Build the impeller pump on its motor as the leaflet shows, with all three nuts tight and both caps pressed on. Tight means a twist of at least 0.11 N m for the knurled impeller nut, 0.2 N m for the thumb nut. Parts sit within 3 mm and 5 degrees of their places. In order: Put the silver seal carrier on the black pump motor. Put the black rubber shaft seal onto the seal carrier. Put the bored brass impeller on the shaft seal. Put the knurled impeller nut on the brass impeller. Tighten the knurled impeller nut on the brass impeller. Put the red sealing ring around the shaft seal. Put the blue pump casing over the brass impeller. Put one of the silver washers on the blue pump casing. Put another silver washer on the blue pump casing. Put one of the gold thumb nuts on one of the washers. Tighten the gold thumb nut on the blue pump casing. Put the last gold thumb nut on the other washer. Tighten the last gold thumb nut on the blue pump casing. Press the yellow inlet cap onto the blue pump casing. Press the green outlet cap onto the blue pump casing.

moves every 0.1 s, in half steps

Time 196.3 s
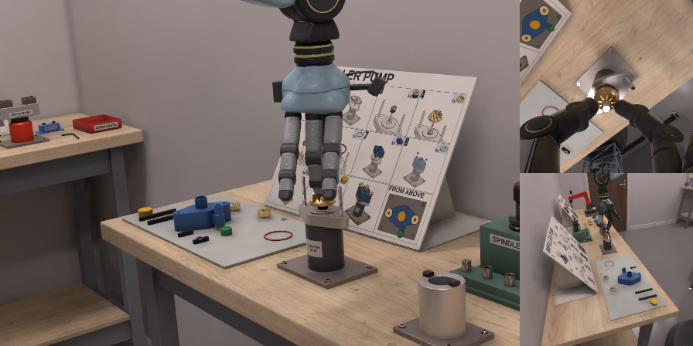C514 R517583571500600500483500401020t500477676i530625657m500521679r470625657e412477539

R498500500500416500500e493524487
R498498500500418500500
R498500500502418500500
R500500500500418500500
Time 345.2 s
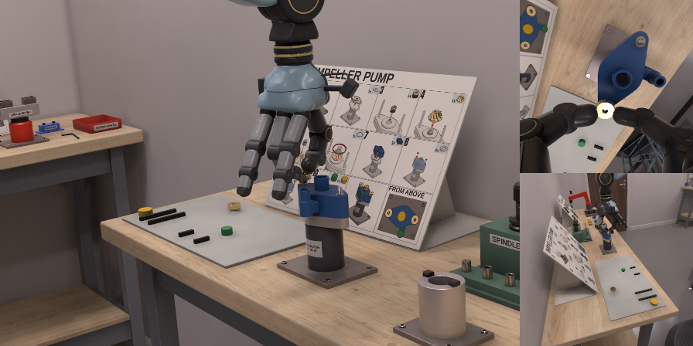C514 R510584580500600500437500422017t500477658i530615665m500518659r470615665e410471540

R500502500500586500500r500498501
R502502500500586500500
R502502500500588500500r500500499
R502502498500588500500r500499500
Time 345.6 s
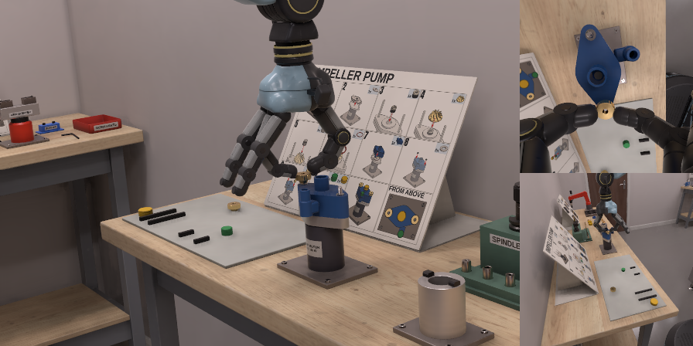C514 R510584580500600500403500475017t500477657i530614666m500518659r470613666e412466543

R502500500500588500500e507480513
R500500500500574500500
R502502502500556500500
R502502502500534500500
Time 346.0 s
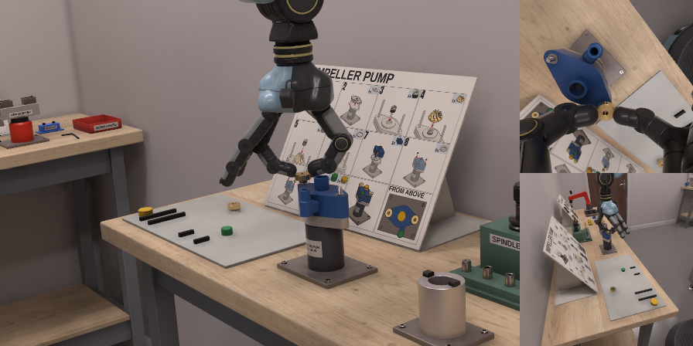C514 R510584580500600500404500529017t500478657i530613666m500518659r470613666e413462545

Rr500501500
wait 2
Rm500497499
Rt500501500m500499500
Rt500499500m500501500
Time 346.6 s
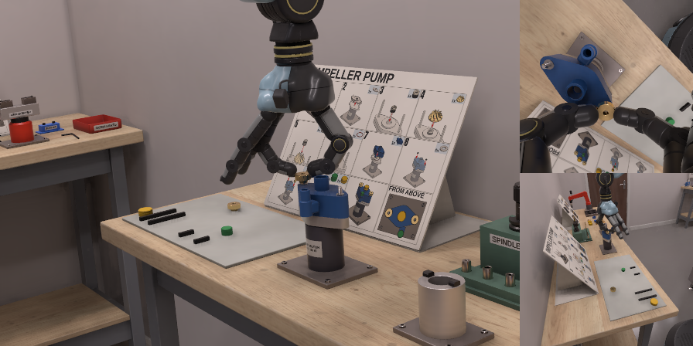C514 R510584580500600500406500535017t500478657i530613666m500519659r470614666e413462546

hold
Rt500498500m500501500
R500500500t500498500m500501500
Rt500497500m500503500
Rm500504500
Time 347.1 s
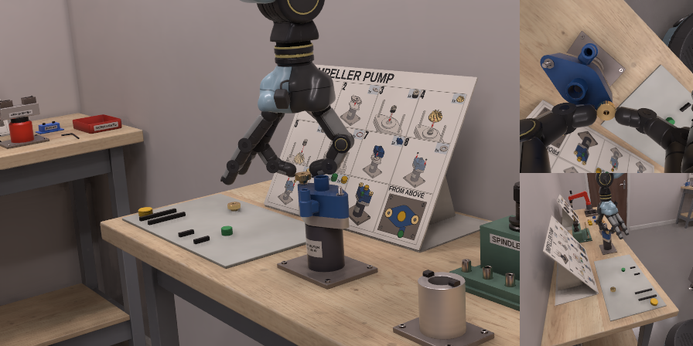C514 R510584580500600500406500534022t500476657i530613666m500521659r470614666e413462546

Rt500498500i500502499r500502498
Ri500506495m500502501r500506495
R500500500500494500500i500508494r500508494
R500500500500474500500t500499501i500505496r500508494
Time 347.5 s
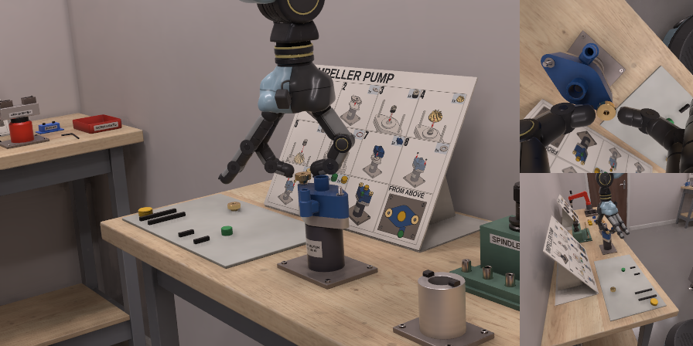C514 R510584580500600500405500531026t500474657i530618663m500524660r470621660e413462546

R500500500500450500500i500509492r500505496
R498500500500428500500i500505496
R498500500500418500500i500503497r500501499
R500500502500414500500r500501499
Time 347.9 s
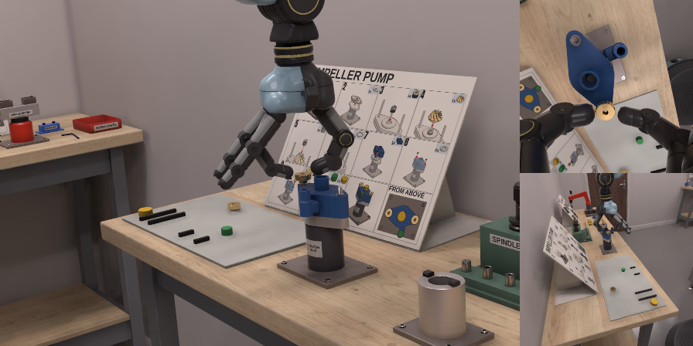C514 R510584580500600500402500478027t500474658i530623659m500524660r470624658e412466543

R500500500498412500500i500502498
R500500500500412500500e492528485
R498500500500414500500
R500500500500414500500
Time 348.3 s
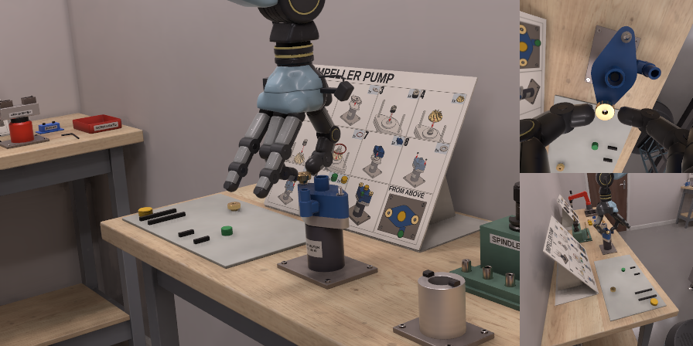C514 R510584580500600500435500424027t500474658i530623659m500524660r470624657e411471540

R500500500500414500500
R498500502500418500500
R500500500500432500500
R500500500500450500500
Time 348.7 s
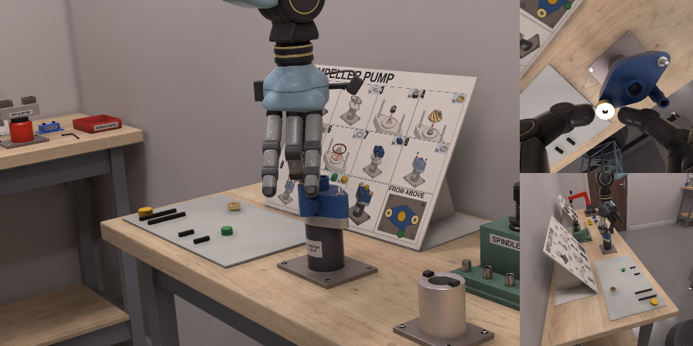C514 R510584580500600500485500401027t500474658i530623659m500524660r470624657e410474538

R500500500500472500500
hold
hold
hold
R500500500500500500500t500503500i500502498m500497500
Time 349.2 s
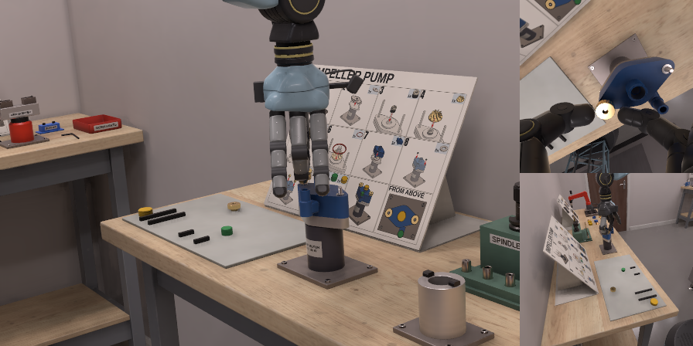C514 R510584580500600500493500400027t500474658i530623659m500524660r470624657e410475538

Rt500505500m500495500
Rt500505500
Rt500504500m500495500
R500500500t500499499i500502498m500499499
Rt500501498i500501499m500496498r500497503
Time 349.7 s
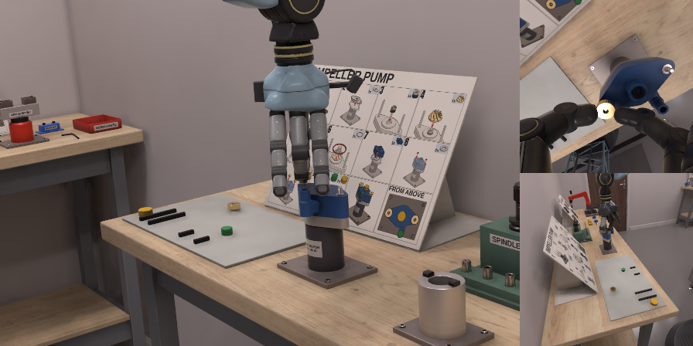C514 R510584580500600500493500400019t500477658i530622659m500519660r470624657e410475538

R500500500500510500500i500499501r500494505e498506496
R500500500500532500500t500503499i500498501m500496499r500493506
R500500500500554500500i500498501
R500500502500572500500t500503499i500499501m500496499r500495504
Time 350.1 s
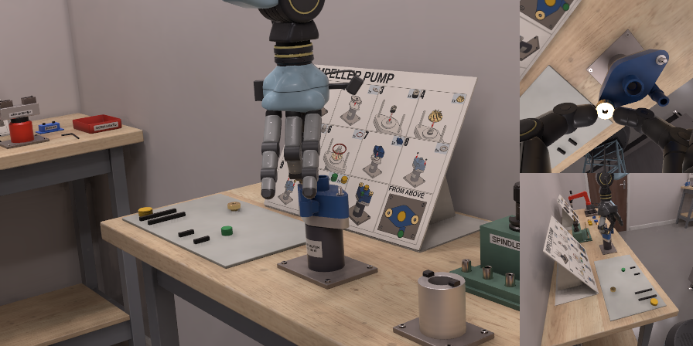C514 R510584580500600500472500404017t500477657i530619662m500518659r470618663e410475538

R498502502500582500500t500504499i500494505m500495498r500496503
R498502500500584500500i500493505m500494498r500496503
R500502500500586500500t500505498i500497503m500493497r500496503
R500502500500588500500i500497502r500496503
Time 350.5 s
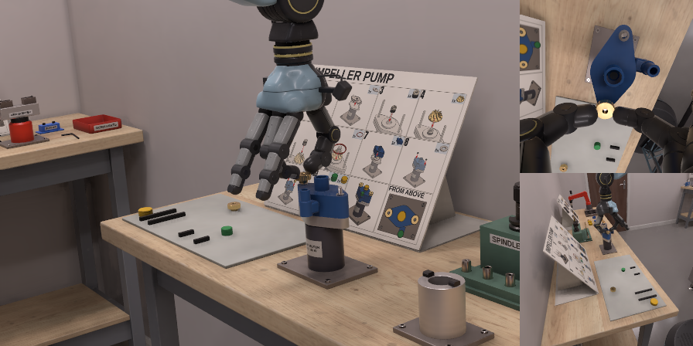C514 R510584580500600500422500438017t500477658i530613666m500518659r470613666e411470541

R500502500500588500500t500506498i500495503m500492497r500496503e505482512
R500502500500586500500
R500502498500586500500t500507497i500494503m500490495r500497502
R502502498500584500500i500494504m500489495
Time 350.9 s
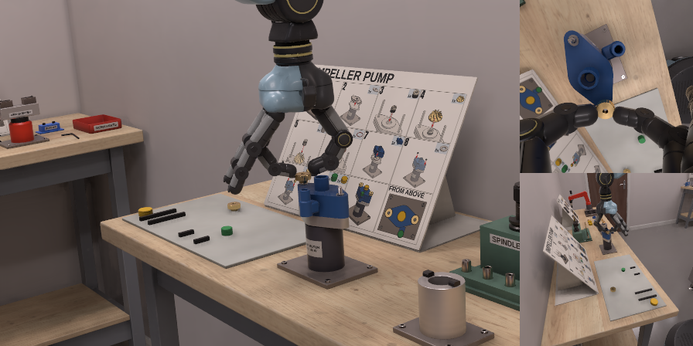C514 R510584581500600500400500497017t500478658i530608669m500518660r470609669e412465544

R502502498500568500500t500508497i500493504m500488495r500498501
R502502498500548500500t500508496i500493504m500487494r500497502
R500502498500524502500r500496502
R500502496500508502500t500508496i500495502r500495503
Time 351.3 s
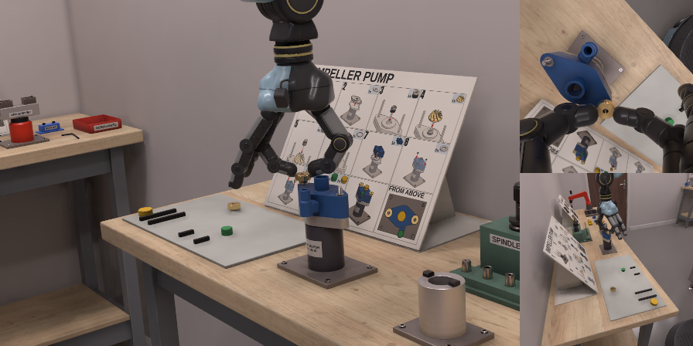C514 R510584581500600500406500534017t500478658i530600674m500518660r470606671e413461546

hold
Ri500496502r500496502
Rt500506497i500499501m500490495r500498501
Rt500502499i500501500m500496499r500501500
Rt500499500m500501500r500503499
Ri500501499
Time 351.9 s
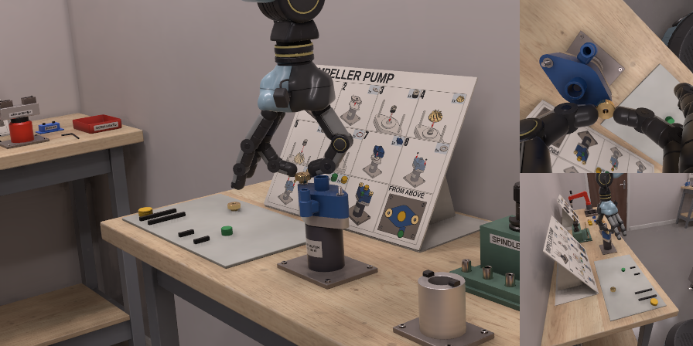C514 R510584581500600500406500535017t500478658i530597676m500519660r470604673e413462546

Rt500498500m500501500
R500502500t500498500m500501500
Rt500496500m500503500r500500499
Rm500505500
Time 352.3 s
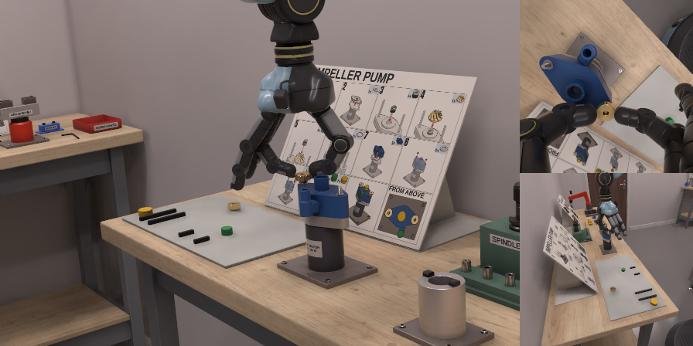C514 R510584580500600500406500535021t500476658i530597675m500520660r470603673e413462546

Rr500500499
Ri500512493r500510494
R500500500500496500500i500516490r500515490
R500500500500476500500i500516490r500515489
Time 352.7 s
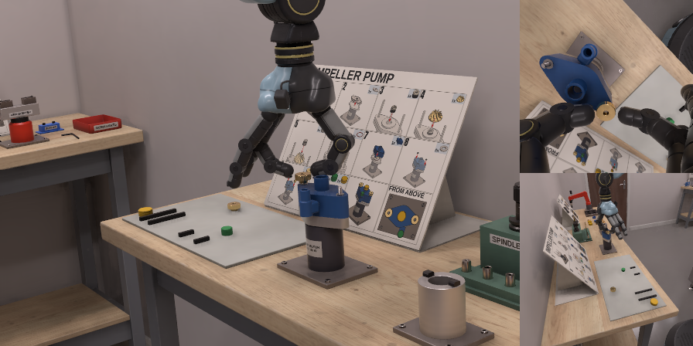C514 R510584580500600500406500533027t500474657i530607670m500524660r470612667e413462546

R500500500500452498500i500512492r500511491
R500498500500430498500i500508494r500507494
R500498500500418500500i500507495r500505496e492528481
R500500502500414500500i500506496
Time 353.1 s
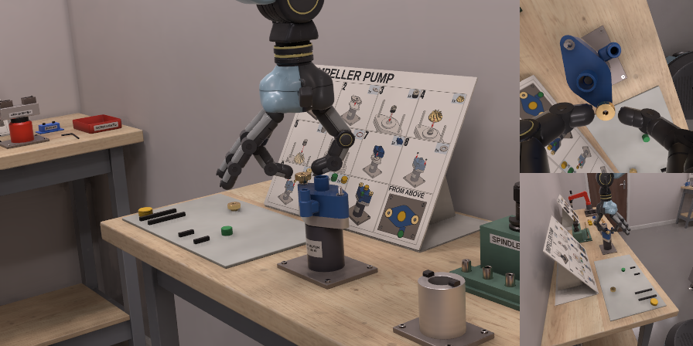C514 R510584580500600500401500488028t500473658i530619661m500525660r470623658e412466543

R500502500500412500500t500501500i500505497
R498500500500414500500i500502498
R498500498500416500500
R500500500500416500500i500502498
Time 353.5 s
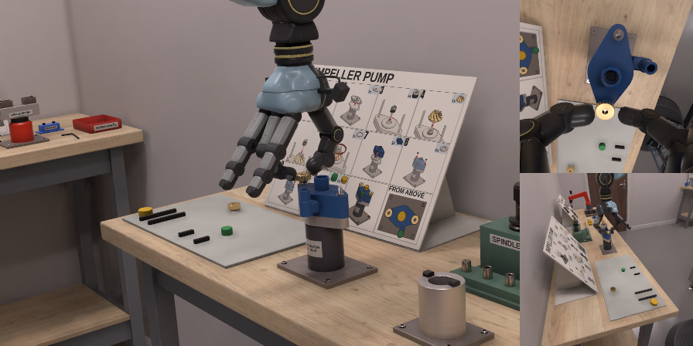C514 R510584580500600500428500431027t500474658i530621660m500525660r470625657e410471540

R500502500500416500500i500503497
R500500500500418500500i500503497
R500500498500428500500i500505496e493522489
R500500500500446500500
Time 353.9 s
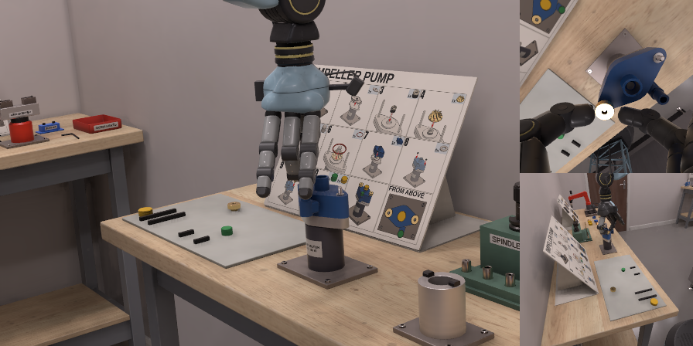C514 R510584580500600500478500402027t500474658i530621661m500525660r470625657e410475538

R500500502500468500500
R500500500500486500500i500503497
hold
hold
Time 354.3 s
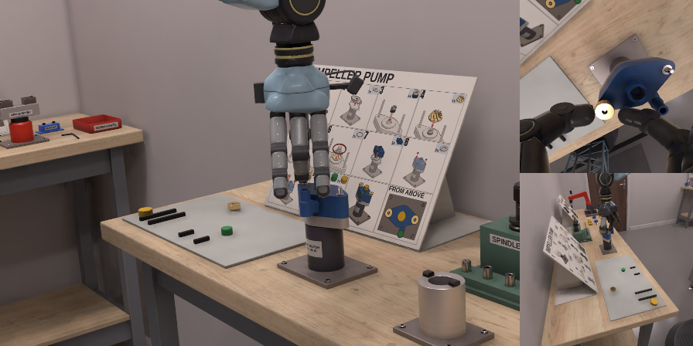C514 R510584580500600500493500400027t500474658i530623659m500525660r470625657e409476538

Ri500502498
R500498502t500503500m500497500
Rt500505500m500496500
Rm500496500
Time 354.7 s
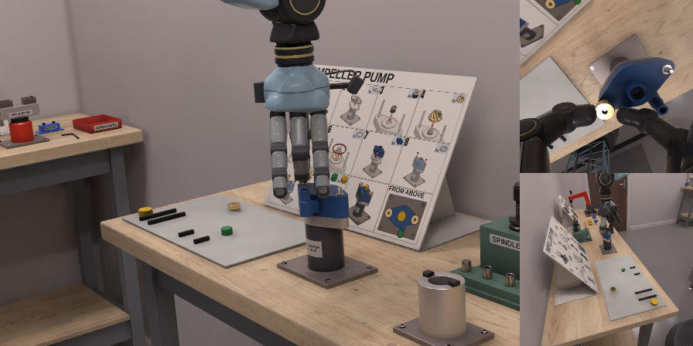C514 R510584580500600500493500400022t500477658i530622660m500522660r470625657e409476538

Rt500500501m500496500
Rt500498500m500496500
Rt500499500m500500501
Rt500502498i500501499m500497498r500499501
Ri500499500r500497503
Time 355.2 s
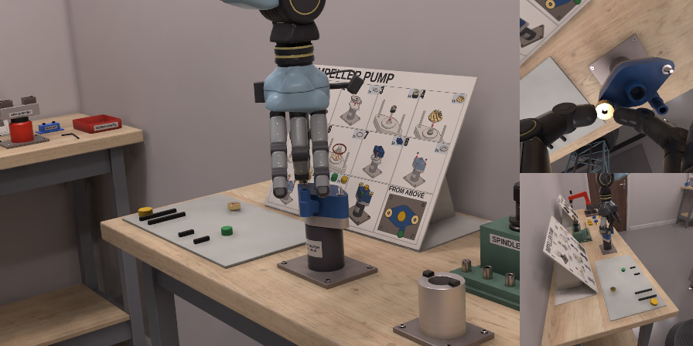C514 R510584580500600500493500400018t500477657i530621660m500518659r470624657e409476538

R500500500500516500500t500504499i500498501m500496498r500495504
R500500500500540500500i500499501
R500500500500562500500r500497503
R500502500500576500500r500495504
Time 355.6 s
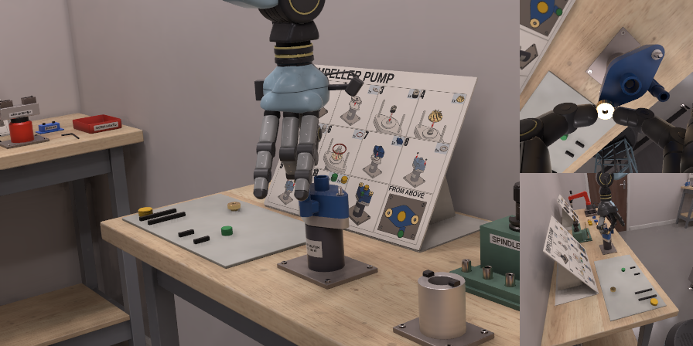C514 R510584580500600500461500408017t500477658i530618663m500518659r470619662e410474539

R500502500500582500500i500501499e505484508
R500502500500584500500r500497502
R502502500500584500500r500498501
R502502500500586500500i500499501r500498501
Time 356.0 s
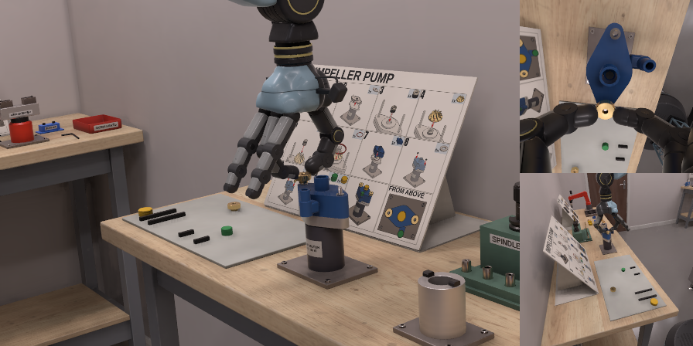C514 R510584580500600500415500447017t500478658i530618663m500518659r470614665e411470540

R502502500500588500500
R500502500500588500500e507480513
R500502500500588500500i500500499
R502502500500582500500
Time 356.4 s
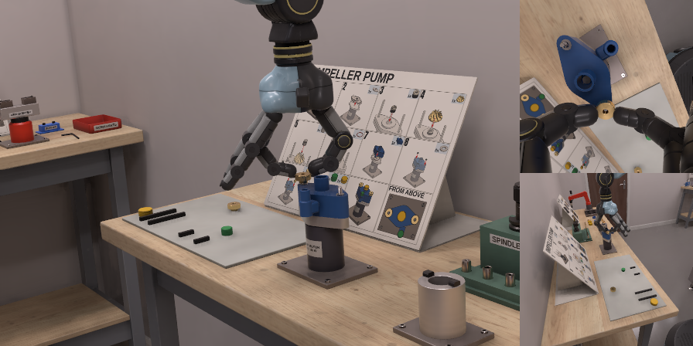C514 R510584581501600500400501508017t500478658i530616665m500518659r470613666e412465543

R502502500500564502500
R502502500500544502500
R502502498500522500500
hold
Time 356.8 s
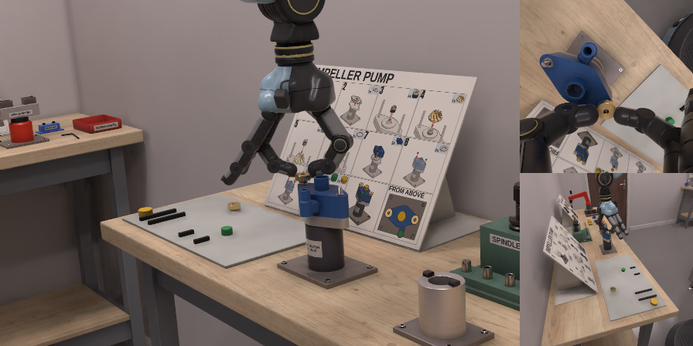C514 R510584581500600500406500535017t500478657i530612667m500519659r470613666e413462546

hold
Rt500501499i500504497m500497499
Rt500501500i500501499m500499500
Rt500499500i500501500m500501500
hold
R500502500t500498500m500501500
Rt500498500i500499501m500502500
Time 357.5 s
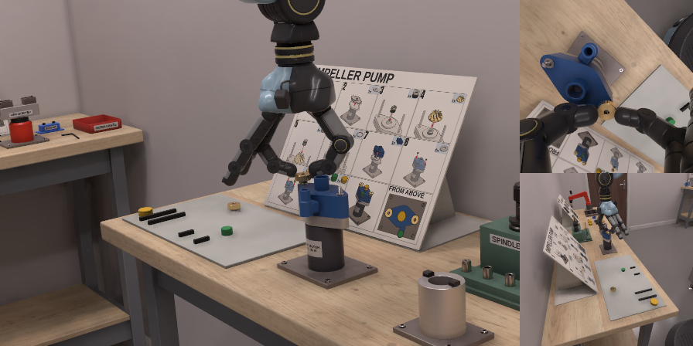C514 R510584580500600500406500534019t500478657i530612667m500520659r470613666e413462546

Rt500497500i500497502m500503500
Rt500497500i500498502m500503500
Ri500506496m500502501r500504497
Ri500511492r500508494
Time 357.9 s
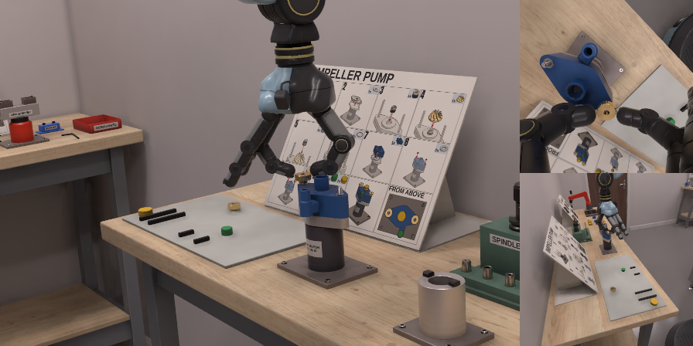C514 R510584580500600500406500534025t500475657i530612668m500523659r470614665e413462546

R500500500500492500500i500511492m500501501r500509493
R498500500500470500500i500508493r500507495
R498500500500448500500r500504497
R498500498500428500500r500502498
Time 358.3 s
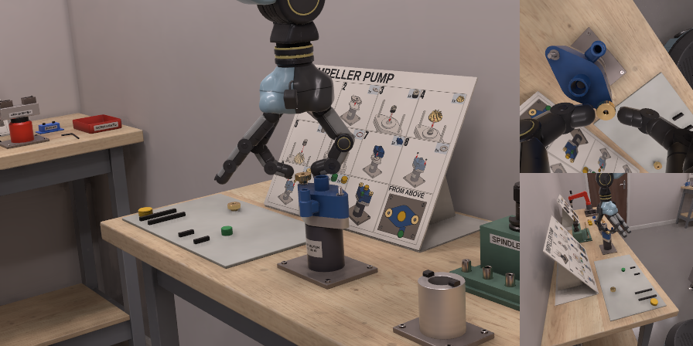C514 R510584580500600500401500514026t500474657i530623659m500524660r470624658e413464545

R500500498500418500500i500502498e492528483
R500500500500414500500i500501499r500501499
R500500500500412500500r500505496
R500498500500412500500r500505496
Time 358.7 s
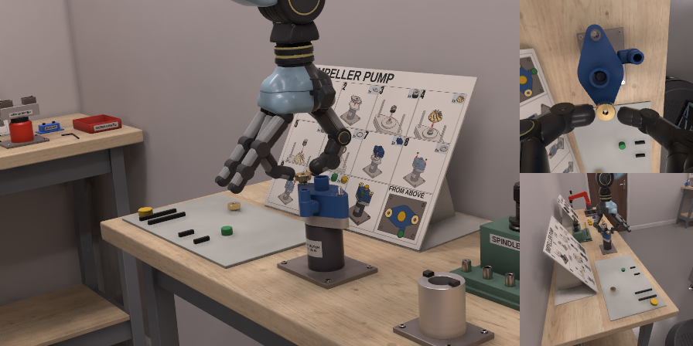C514 R510584580500600500411500454026t500474657i530624657m500524660r470623659e411469541

R500500500500414500500r500502498
R500500500500414500500
R498500500500416500500e493526487
R500500500500418500500r500502498
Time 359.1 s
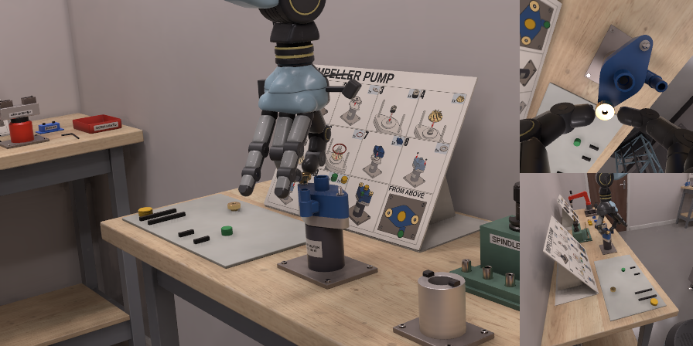C514 R510584580500600500456500410026t500474657i530624657m500524660r470623659e410474539

R500500500500432500500
R500500500500452500500
R500500500500474500500
hold
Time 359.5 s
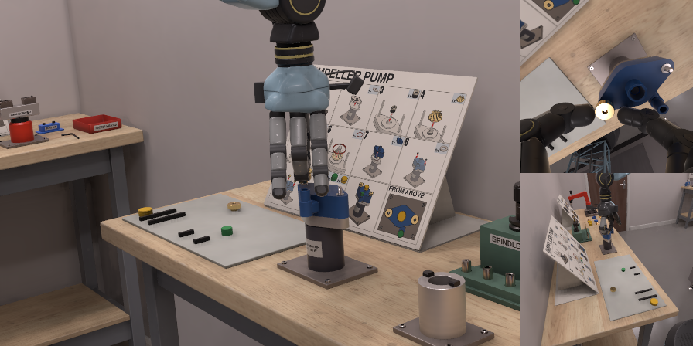C514 R510584580500600500493500400026t500474657i530624657m500524660r470623659e409476538

hold
hold
Rt500503500m500497500r500502498
Rt500505500m500495500
hold
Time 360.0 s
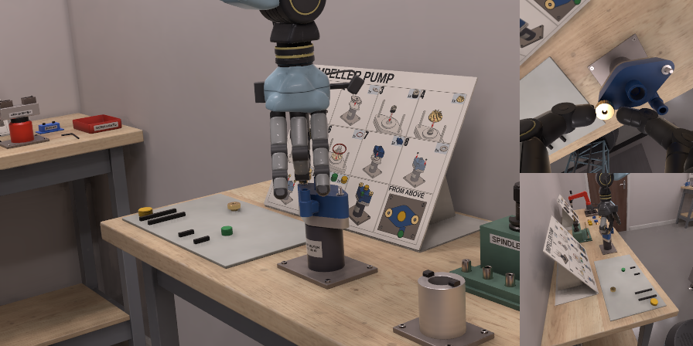C514 R510584580500600500493500400022t500476657i530624657m500521660r470622659e410476538

Rt500499500m500495500
Rt500499499m500499499
Rt500501499i500496503m500497498r500501499
R500500500500510500500i500493506r500499501
